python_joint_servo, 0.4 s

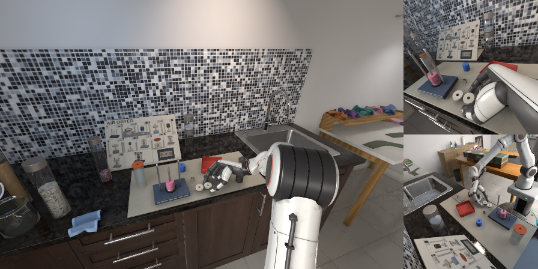R joints 29 25 104 44 77 -83, 618 -39 24, -13 71 -69, 98 18 0, 26, tips 22 34 176, 22 100 178, 9 61 97, -14 59 84, -31 56 76. Torso joints 430. Camera 31 135 618, 86 -20 -46, -23 -97 0
arm.servo_j([0.513, 0.432, 1.813, 0.774, 1.339, -1.447])
arm.gripper.move(0.026)
arm.move_thumb(0.022, 0.034, 0.176)
arm.move_index(0.022, 0.100, 0.178)
arm.move_middle(0.009, 0.061, 0.097)
arm.move_ring(-0.014, 0.059, 0.084)
arm.move_little(-0.031, 0.056, 0.076)
torso.move(0.430)

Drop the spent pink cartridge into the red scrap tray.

arm.servo_j([0.512, 0.422, 1.809, 0.766, 1.346, -1.435])
arm.gripper.move(0.027)
arm.move_thumb(0.021, 0.033, 0.176)
arm.move_middle(0.008, 0.062, 0.104)
arm.move_ring(-0.014, 0.058, 0.091)
arm.move_little(-0.030, 0.056, 0.083)
